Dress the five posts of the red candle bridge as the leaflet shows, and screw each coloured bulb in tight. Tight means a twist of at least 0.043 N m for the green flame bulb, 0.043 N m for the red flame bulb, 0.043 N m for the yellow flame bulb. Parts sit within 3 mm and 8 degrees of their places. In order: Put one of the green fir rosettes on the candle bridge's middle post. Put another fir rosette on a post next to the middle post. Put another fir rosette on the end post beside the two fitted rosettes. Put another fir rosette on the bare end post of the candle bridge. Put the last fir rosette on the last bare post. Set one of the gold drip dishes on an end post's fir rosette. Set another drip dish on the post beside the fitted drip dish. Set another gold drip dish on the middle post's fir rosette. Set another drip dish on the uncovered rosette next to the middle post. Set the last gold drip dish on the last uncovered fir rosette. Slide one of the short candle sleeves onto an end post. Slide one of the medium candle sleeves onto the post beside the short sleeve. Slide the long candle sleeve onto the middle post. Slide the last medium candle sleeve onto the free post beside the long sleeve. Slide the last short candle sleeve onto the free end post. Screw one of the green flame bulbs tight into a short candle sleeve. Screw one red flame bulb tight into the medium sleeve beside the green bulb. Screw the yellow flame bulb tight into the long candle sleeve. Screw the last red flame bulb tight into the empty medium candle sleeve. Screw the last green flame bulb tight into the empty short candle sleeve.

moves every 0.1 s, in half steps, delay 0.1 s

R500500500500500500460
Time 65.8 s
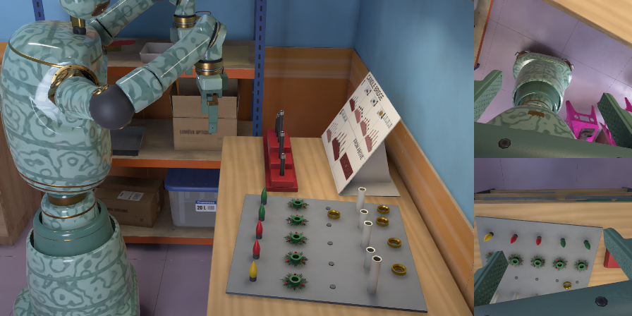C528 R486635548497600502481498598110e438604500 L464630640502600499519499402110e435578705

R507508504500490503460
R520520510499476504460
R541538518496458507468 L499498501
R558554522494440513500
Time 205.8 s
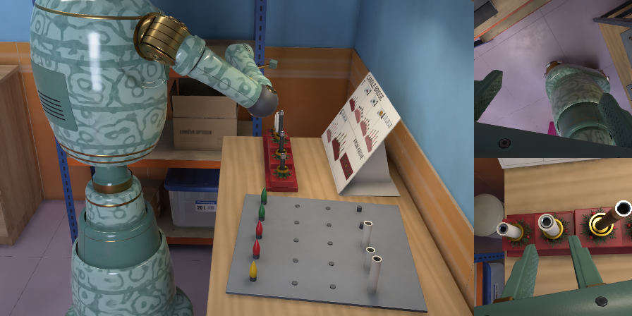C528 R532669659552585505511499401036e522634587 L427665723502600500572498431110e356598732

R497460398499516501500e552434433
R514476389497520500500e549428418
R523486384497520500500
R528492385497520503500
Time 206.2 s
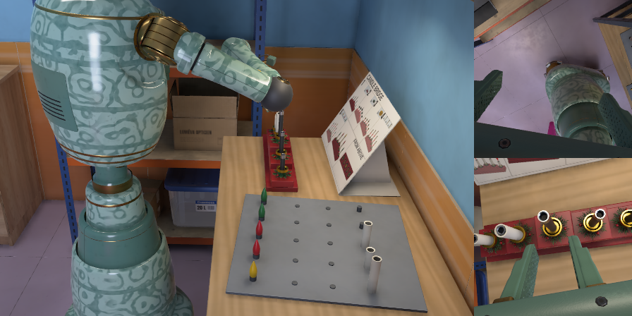C528 R533663637553585499500499400036e530622570 L427665723502600500572499431110e356599732

R531496385497520503500
R533498385499520501500
R534500388500520500500
R534502388497520500500
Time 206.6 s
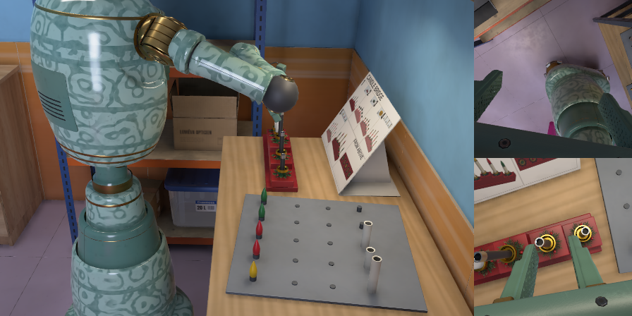C528 R539662613551585492486499401036e529613547 L427665723502600500572498431110e356599732

R535502389497520500500
R537502390500520500500
R537502390500518500500
R535504389499518501500
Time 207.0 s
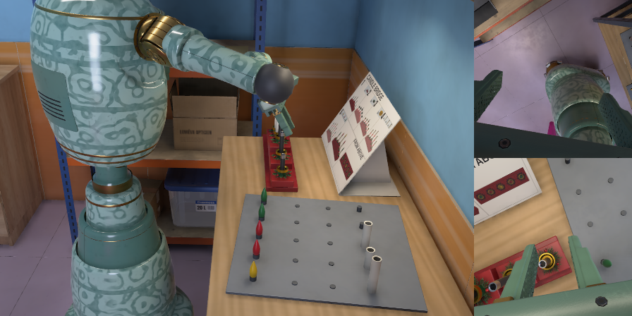C528 R547663589550585484472499404036e522596527 L427665723502600500572498431110e356599732

R538504389500518500500
R539504390500518500500
R538506392500518500500
R538508392500520500500
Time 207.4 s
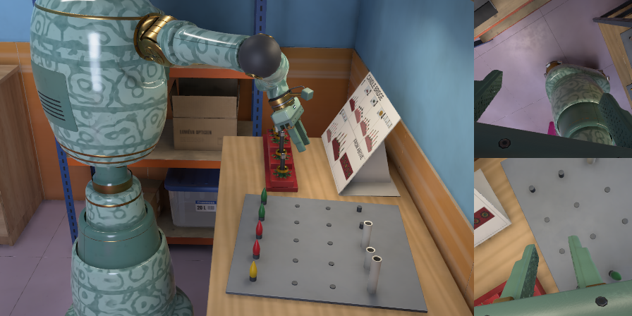C528 R554664566547585478459499409036e513578517 L427665723502600500572499431110e356599732

R537510393500518500500
R537510393500518500500
R540510393500518500500
R541512394500518500500
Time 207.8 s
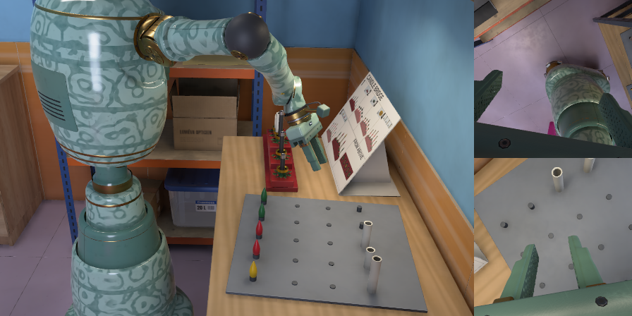C528 R562667543544585472447499415036e507568514 L427665723502600500572499431110e356599732

R541514394500518500500
R541514394500518500500
R540516396500518500500e500508497
R541516394499518499500e504514498
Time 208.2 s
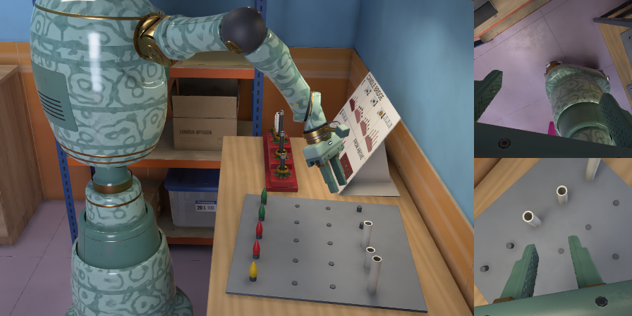C528 R570670523540586467438499422036e506567514 L427665723502600500572499431110e356599732

R540518396499518499500e511520502
R540518396499518501500e517528505
R540522399500518500500
R539524403500516500500
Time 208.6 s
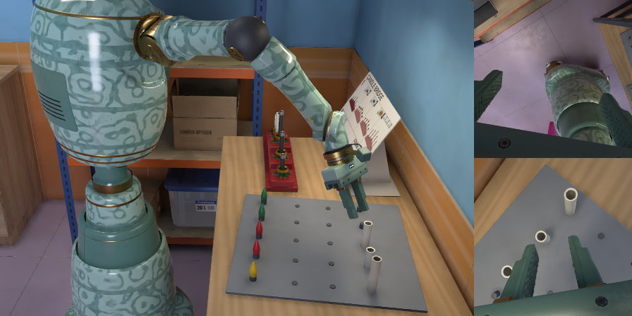C528 R579674498534586461427498432036e509573515 L427665723502600500572499431110e356598732

R534528415500514500500
R528528433499512499500
R516526458499508499500
R509524478500504500500
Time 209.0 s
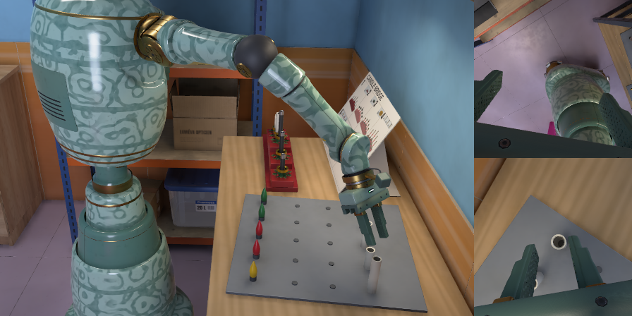C528 R585680483531585458421498438036e514583517 L427665722502600500572499431110e356598732

R504516493500502500500
hold
hold
hold
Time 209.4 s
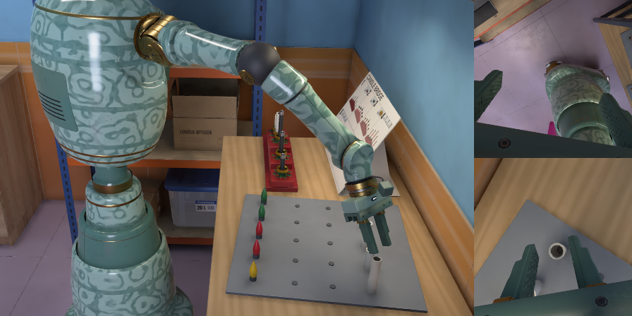C528 R585682482531585458421498439036e515585518 L427665723502600500572499431110e356598732

hold
R499518499
R499538499
R497550500
R497550500
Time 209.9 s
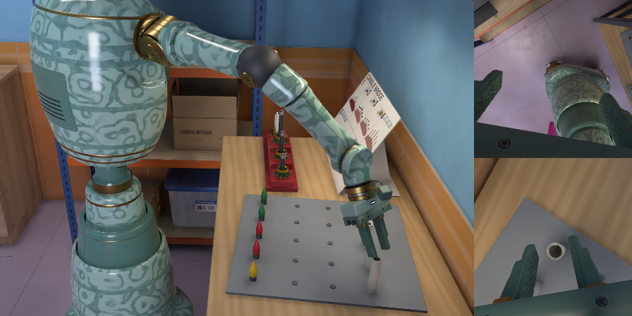C528 R585687482531585458421499439036e516590519 L427665723502600500572499431110e356598732

R499542499
R500528500
R500514500
hold
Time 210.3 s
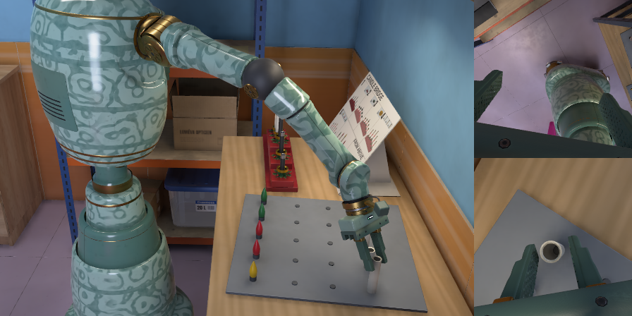C528 R585695482531585458421499439036e518596522 L427665723502600500572499431110e356598732

hold
hold
R499500499500500500482
hold
hold
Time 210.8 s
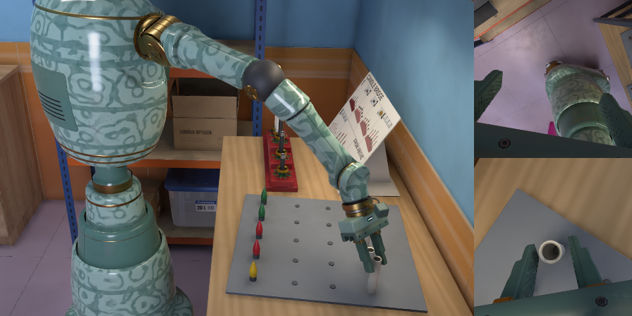C528 R585695481531585458421498439021e518596522 L427665723502600500572499431110e356598732

R500498500500500500494
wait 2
R500478500
R499454501
R493430510500498500500
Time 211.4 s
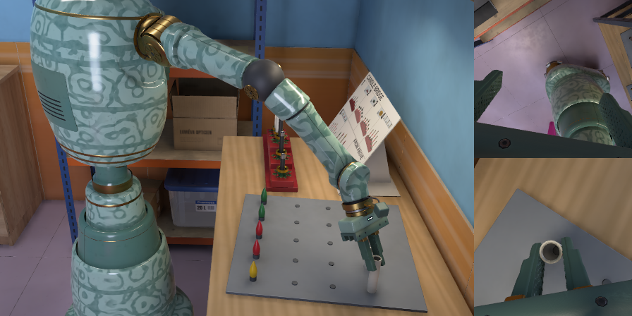C528 R585692481531585458421498439021e517592520 L427665723502600500572499431110e356598732

R489416525500496500500
R480418549501492501500
R471428571501486501500
R465438584500484500500e462432482
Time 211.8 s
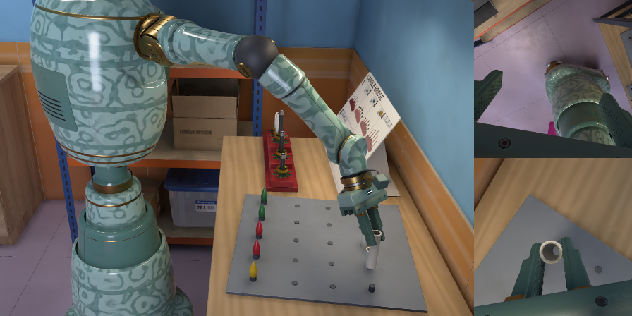C528 R582676489533585459424498435021e510575516 L427665722502600500572499431110e356598732

R462444590501482501500
R463450593501482501500
R461454594501482501500
R463458595501482501500
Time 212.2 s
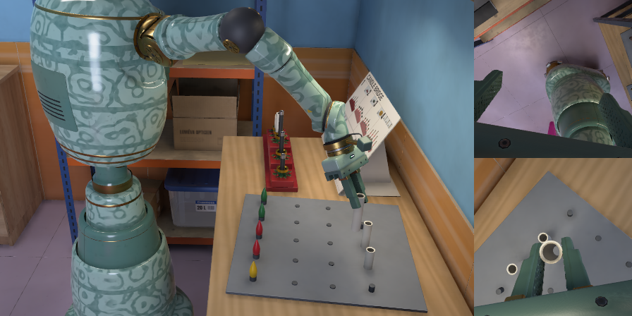C528 R575664508538585463433498426021e503563514 L427665723502600500572499431110e356599732

R463460595501482501500
R464460597500480500500e483478498
R464460600500480500500e487484499
R464462602501480501500e495488503
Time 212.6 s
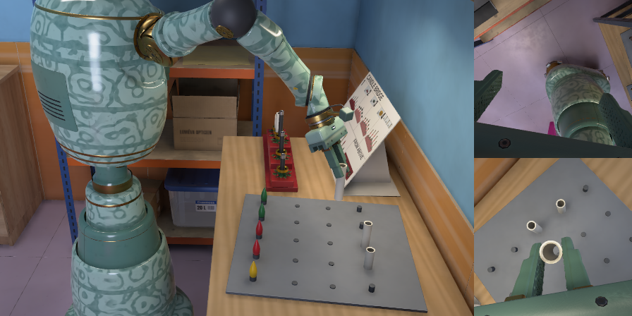C528 R568655528543585469444498417021e500557514 L427665723502600500572499431110e356598732

R466466601501482501500e503494505
R467468602501480501500
R466470604501480501500
R467474605500480500500
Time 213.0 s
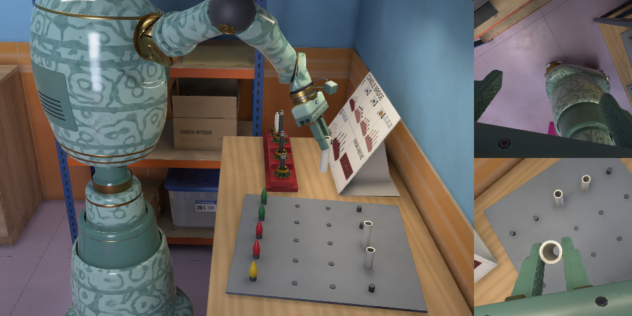C528 R561648550546585476456498410021e501557515 L427665723502600500572499431110e356598732

R469476606500480500500
R472478606501480501500e545542516
R473480608501480501500
R475482606500480500500
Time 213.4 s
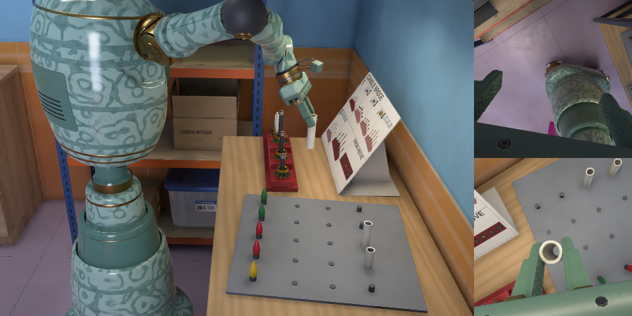C528 R555643573549585483469498405021e511565519 L427665723502600500572499431110e356598732

R477486603500480500500
R482490589501484501500e555692544
R486494573501488501500e538696556
R488494573501486499500
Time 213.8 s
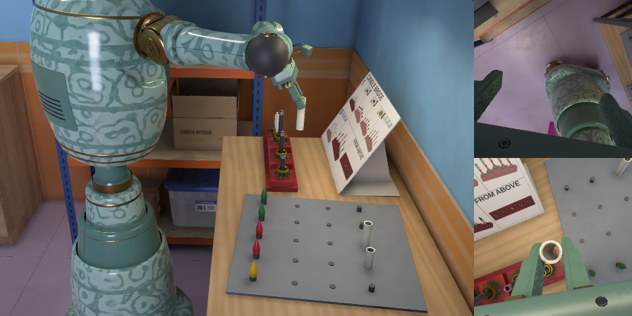C528 R551640593550586489482498402021e522599528 L427665723502600500572499431110e356599732

R483496587500484497500
R480498606499480499500e541546604
R481498614500478500500e540514608
R482498613501478499500e531500603
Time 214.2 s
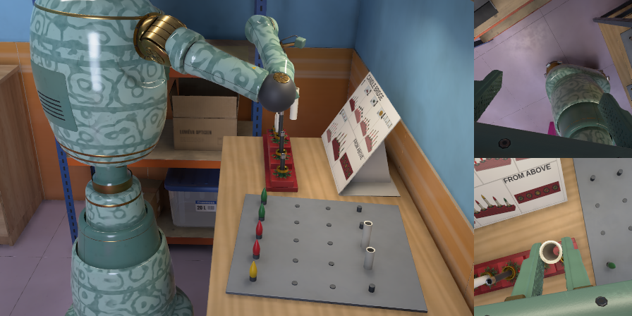C528 R548639613552585495494498400021e530610549 L427665723502600500572499431110e356599732

R482504610501480499500e524496596
R483510606501480501500e515496588
R485518591501482501500e507502573
R488524573503486500500e499516555
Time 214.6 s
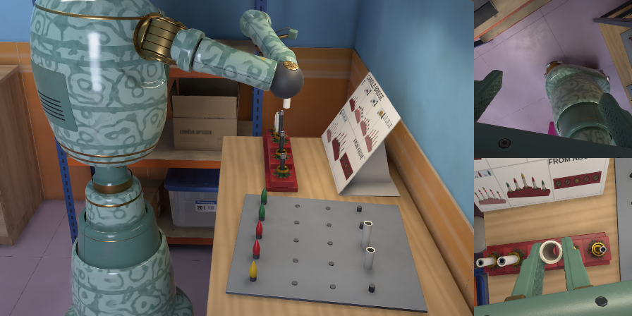C528 R545640636552585502509497400021e534610568 L427665723502600500572499431110e356598732

R491528549503490500500
R494528524
R496518507
R499508501
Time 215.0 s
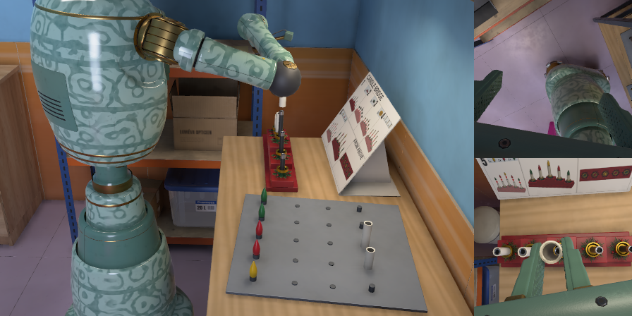C528 R543646645552585506514498401021e533614573 L427665723502600500572499431110e356599732

hold
hold
R500504497
R500510497
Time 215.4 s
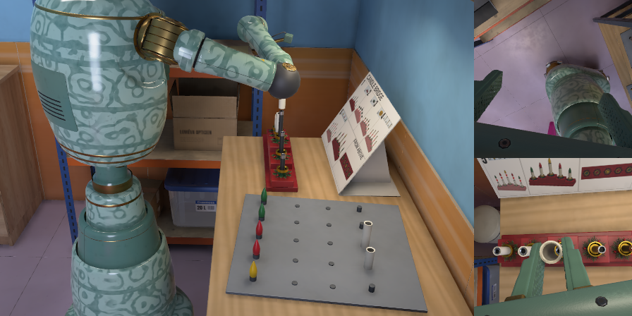C528 R543647645552585506514498401021e533614573 L427665723502600500572499431110e356599732

R501518499
R500522500
R500514500
R499508499500498500500
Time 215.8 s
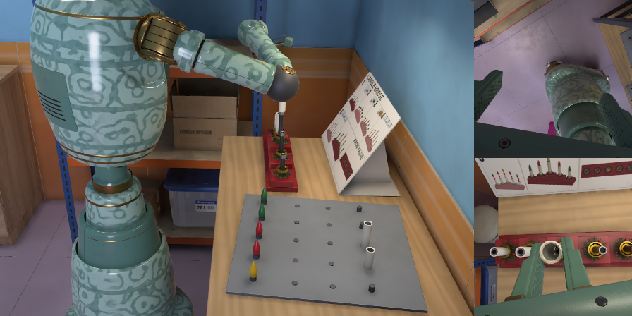C528 R543650645552585506514498401021e532616573 L427665723502600500572499431110e356599732

hold
hold
R500520500
R501544499
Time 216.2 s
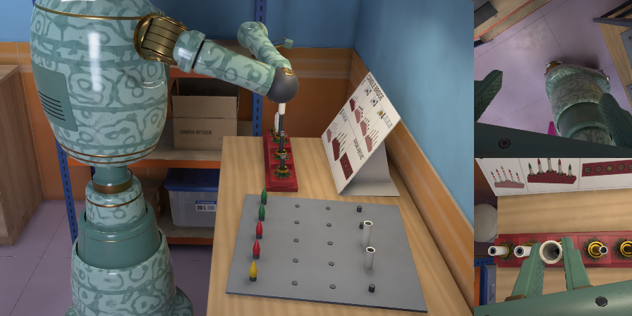C528 R543651645552585507515498401021e532618572 L427665723502600500572499431110e356598732

R501562499
R500570500
R500568500
R500558500
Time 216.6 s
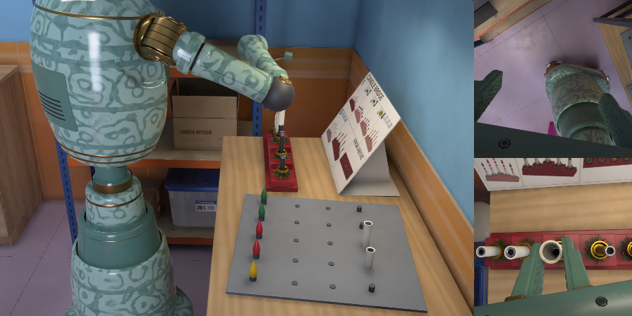C528 R543664645552585506515498401021e529625570 L427665723502600500572499431110e356599732

R500542500
R500528500
R500514500
hold
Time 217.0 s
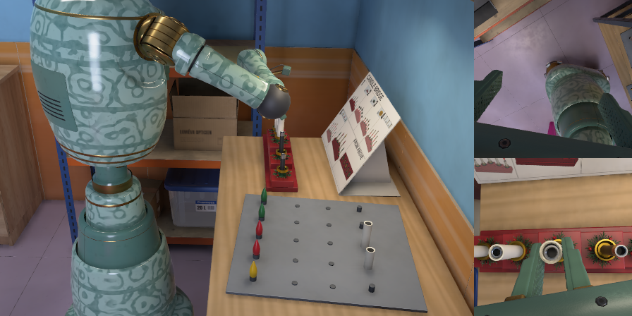C528 R543672645552585506515498401021e527627570 L427665723502600500572499431110e356599732

hold
hold
R500500500500500500515
hold
hold
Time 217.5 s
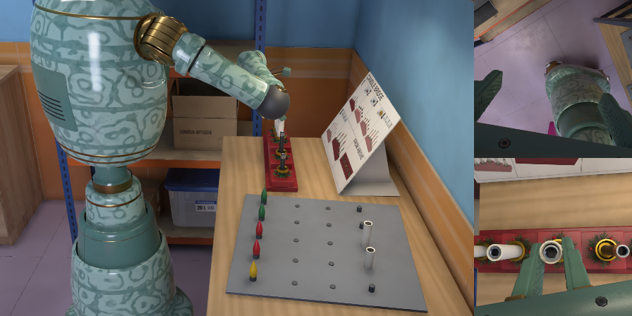C528 R543673645552585506515498401035e527628569 L427665723502600500572499431110e356599732

hold
hold
hold
R490480496
R478456494
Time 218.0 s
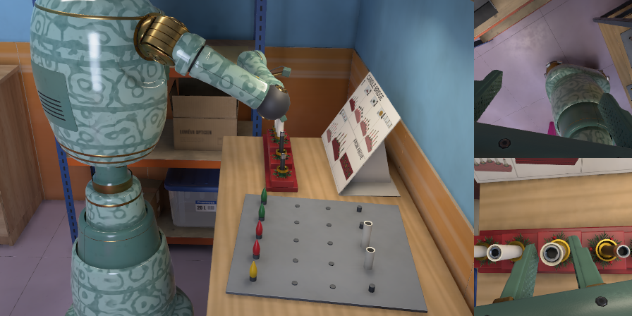C528 R543672645552585506515498401036e527627569 L427665723502600500572499431110e356599732

R468434488500502500500
R466428475500504500500
R491454441500510500500e511472461
R523490408499516501500e503476419
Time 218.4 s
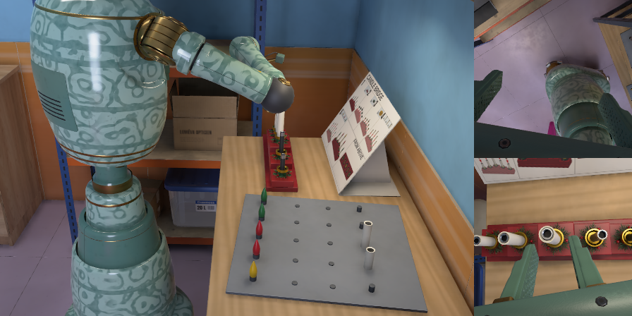C528 R537659639552585505512499401036e530622566 L427665723502600500572498431110e356599732

R542512390499518501500
R546518388499518499500
R544518394499518499500
R544520397500518500500
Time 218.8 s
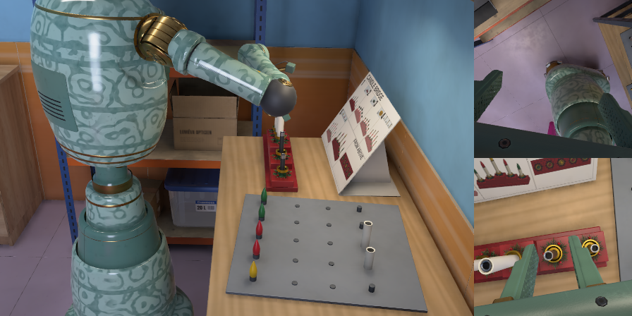C528 R546663616552585498499499400036e528614544 L427665723502600500572499431110e356599732

R547520394500518500500
R547522394500518500500
R548522395499518501500
R547520397499518501500
